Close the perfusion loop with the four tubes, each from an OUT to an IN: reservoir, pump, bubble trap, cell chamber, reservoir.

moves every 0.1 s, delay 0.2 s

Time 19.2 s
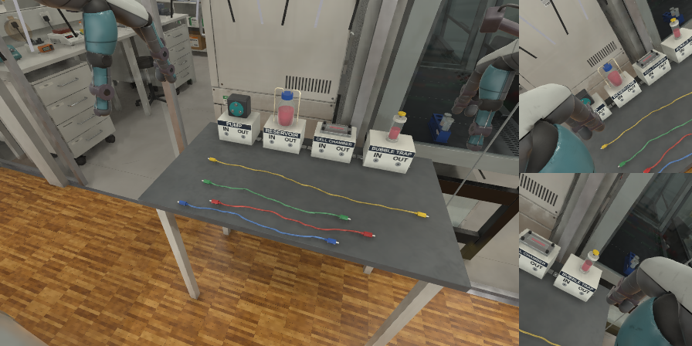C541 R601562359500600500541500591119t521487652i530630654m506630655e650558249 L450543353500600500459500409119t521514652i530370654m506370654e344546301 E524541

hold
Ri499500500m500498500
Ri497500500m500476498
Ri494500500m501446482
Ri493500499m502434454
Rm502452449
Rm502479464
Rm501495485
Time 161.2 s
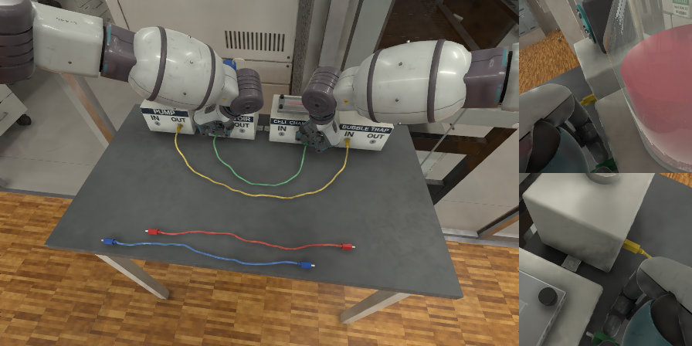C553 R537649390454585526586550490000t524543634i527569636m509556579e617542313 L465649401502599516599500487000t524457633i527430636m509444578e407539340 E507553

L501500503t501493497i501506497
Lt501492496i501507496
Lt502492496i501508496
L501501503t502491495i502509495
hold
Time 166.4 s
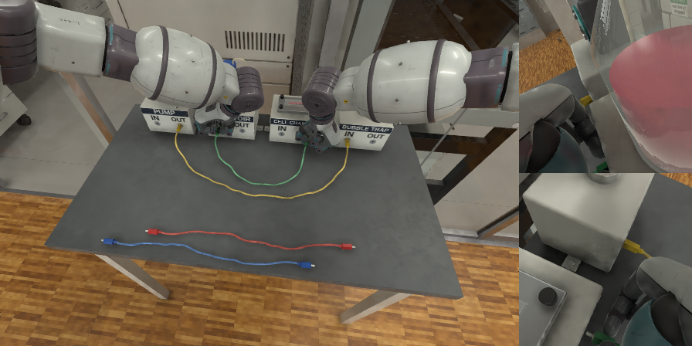C553 R537649390454585525586550490000t524543634i527569636m509556579e617542313 L465649402502599516599500487008t525462633i526422635m509446591e407540340 E507553

Lt500501500i500499500
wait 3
R501500501
hold
R501500502500501500500
hold
R500500502
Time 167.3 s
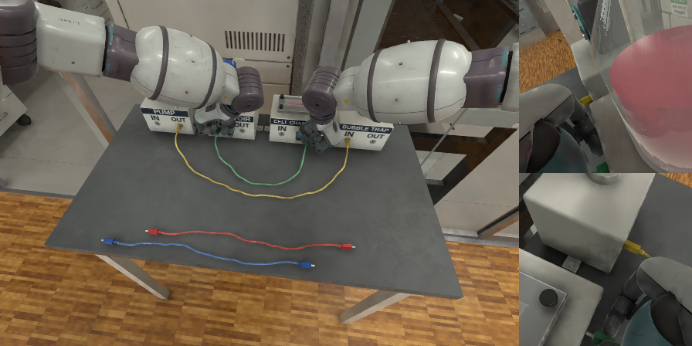C553 R537649390454585525586550490000t524543634i527569636m509556579e617542313 L465649402502599516599500487013t524465633i526418635m509445592e407540340 E507553

hold
R500500502
hold
R501500501
R501500501
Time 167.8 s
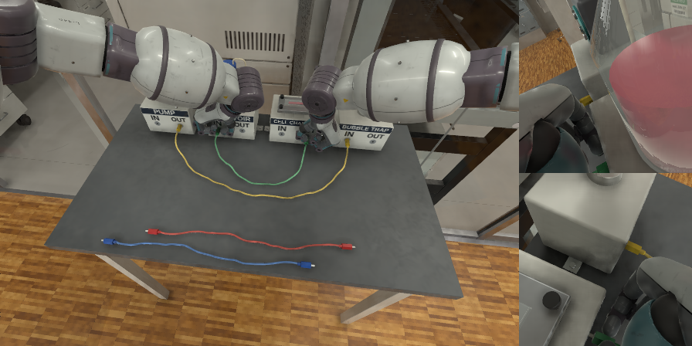C553 R537649391454585526586550490000t524543634i527569636m509556579e616542313 L465649402502599516599500487013t524465633i526418635m509445592e407540340 E507553

R500500502t501505498
hold
R500500502
Rt501506497i501494497
Rt501507496i501493496
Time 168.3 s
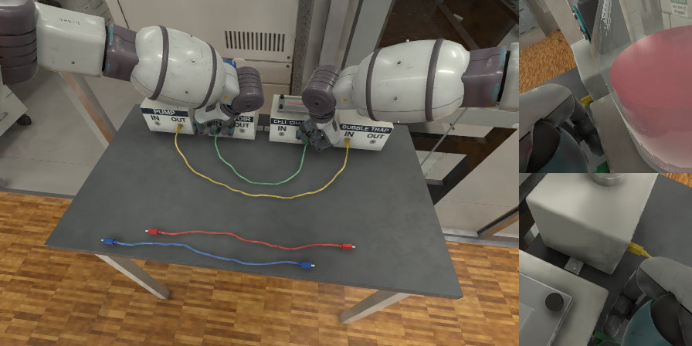C553 R537649392454585526586550490000t524543634i527569636m509556579e616543314 L465649402502599516599500487013t524465633i526418635m509445592e407540340 E507553

R500500500t502509496i502492495
Ri502491495
hold
Rt501509496
hold
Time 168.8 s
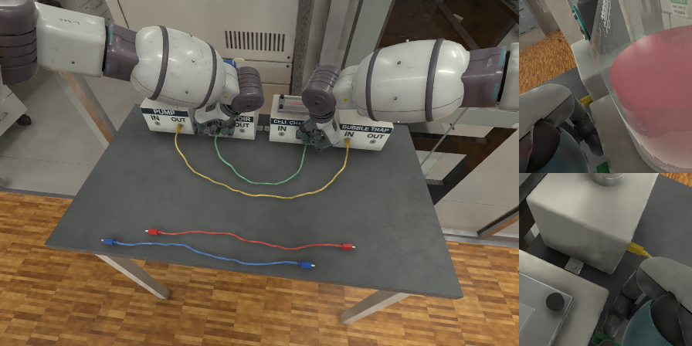C553 R537649392454585526586550490000t525543633i528569636m509556579e616543313 L465649402502599516599500487013t524465633i526418635m509445592e407540340 E507553

hold
Rt501508497i501492496
R500501501t501509496i501491495
R500501502499499500500t501508496i501492495
Rt501507497i501493496
R500500502t502508496
R500500503t502509496i502491495
Rt502510495
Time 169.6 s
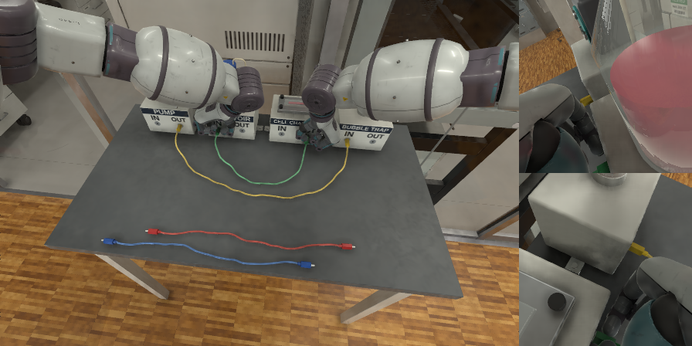C553 R537650392454585525586550490000t524543633i527569636m509556579e616543314 L465649402502599516599500487013t524465633i526418635m509445592e407540340 E507553

R501500503
hold
R501500503
hold
R500500504
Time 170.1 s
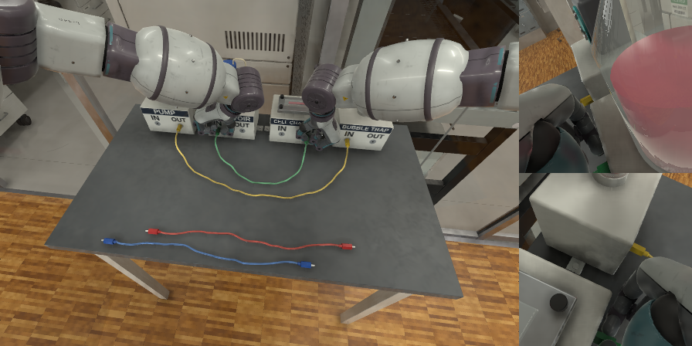C553 R537650392454585525586550490000t524543633i528569636m509556579e616543314 L465649402502599516599500487013t524465633i526418635m509445592e407540340 E507553

hold
R501500504
R501500504
R501501505
hold
R501500505
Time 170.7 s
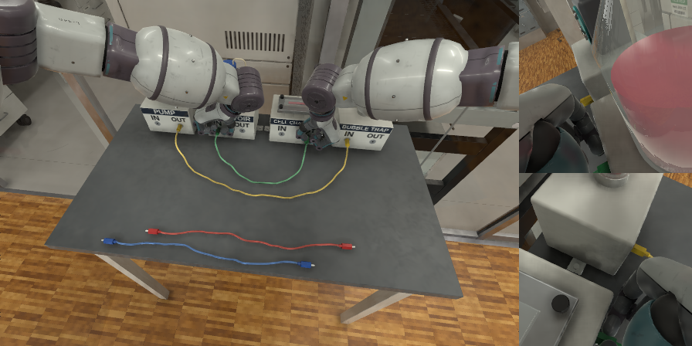C553 R537650393454585525586550490000t523543633i528569636m509556579e616543314 L465649402502599516599500487013t524465633i526418635m509445592e407540340 E507553

R500500505
hold
R500500505
R501500505
hold
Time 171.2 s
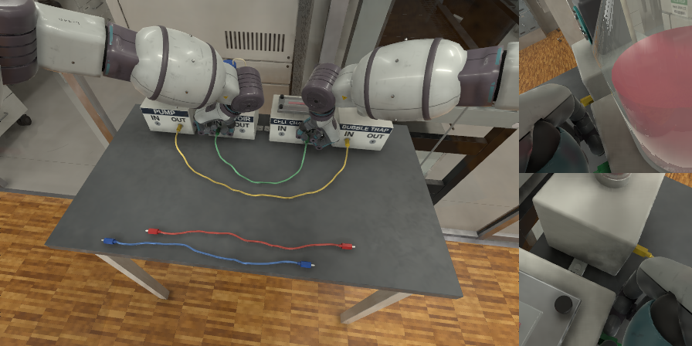C553 R537650393454585525586550490000t523543633i528569636m509556579e615543314 L465649402502599516599500487013t524465633i526418635m509445592e407540340 E507553

R500501504
R500500504
hold
R501500504
hold
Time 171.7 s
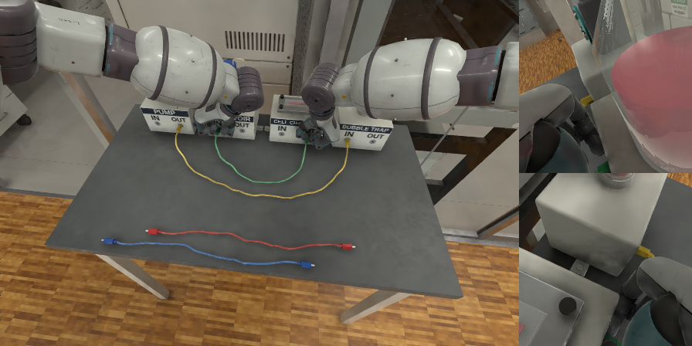C553 R538650394454585525586550490000t523543633i528569636m509556579e615543314 L465649402502599516599500487013t524465633i526418635m509445592e407540340 E507553

Rt504509496
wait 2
R500500503
R500500502
R500500501
R500500500
R500500499
R500500499
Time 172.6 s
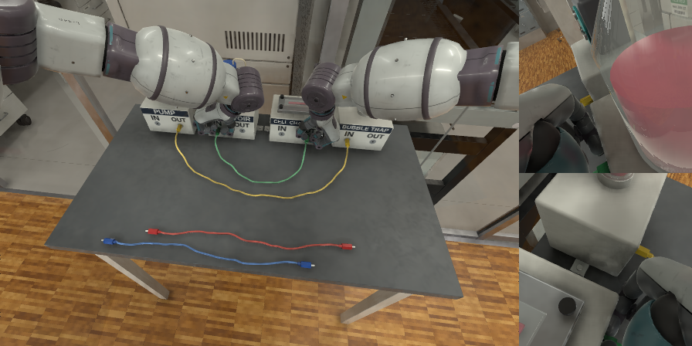C553 R537650394454585525586550490000t523543633i528569636m509556579e615543314 L465649402502599516599500487013t524465633i526418635m509445592e407540340 E507553

R500500499t504508497
Rt503505498i501495497
R500500499t502504498
hold
hold
hold
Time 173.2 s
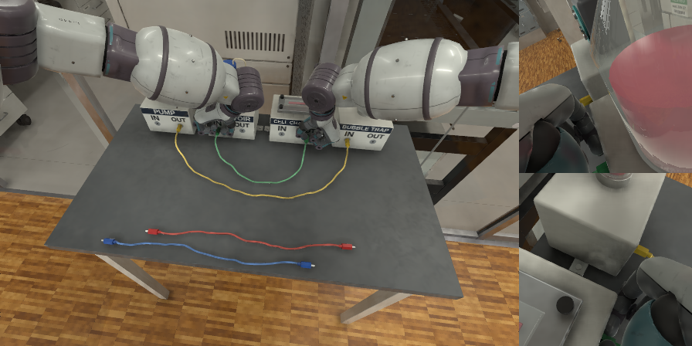C553 R537650393454585525586550490000t525543633i528569636m509556579e616543314 L465649402502599516599500487013t524465633i526418635m509445592e407540340 E507553

hold
R500500499
hold
R500500498
Rt501506498i500495497
Ri500494497
Rt501508497i501493496
Rt501509496
Rt501510496i502491495
R500500499
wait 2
R500500500t500505498i500495498
Rt500500499i500499500
Rt500499500i500501500
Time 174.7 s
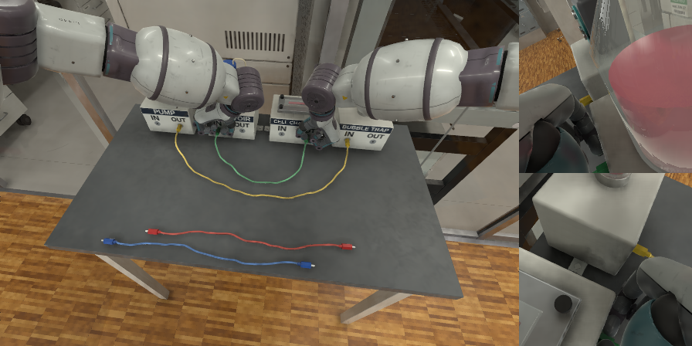C553 R537650393454585525586550490000t526543634i528569636m509556579e616543314 L465649402502599516599500487013t524465633i526418635m509445592e407540340 E507553

R500500501
R500500501t500499500i500502500
Rt500498500i500502500
Rt500494500i499505500m500500501
Rt499496500i499506500m500499506
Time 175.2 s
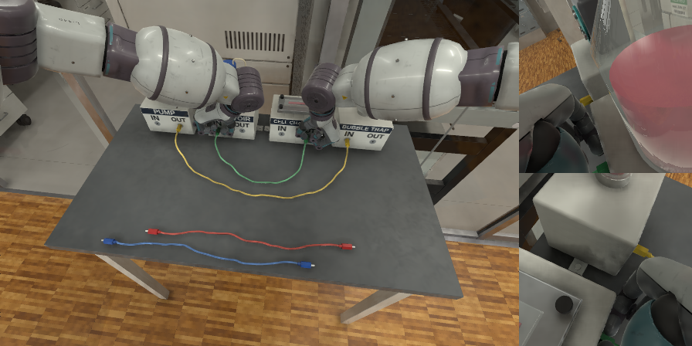C553 R537650393454585525586550490001t526541634i527570636m509556579e615543314 L465649402502599516599500487013t524465633i526418635m509445592e407540340 E507553

Rt499498500m500498509
Rt499502500m500498509
Rt499502500m500500507
Rt499501500i500501500m500501505
Rt499496500i499505499
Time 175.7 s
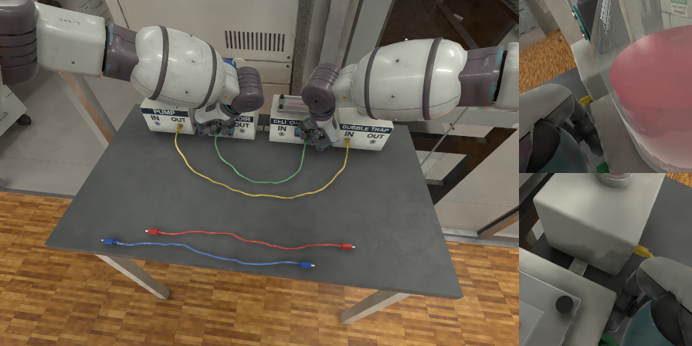C553 R537650393454585525586550490007t525538633i526577636m509554587e616543314 L465649402502599516599500487013t524465633i526418635m509445592e407540340 E507553

hold
hold
Rm500500501
hold
hold
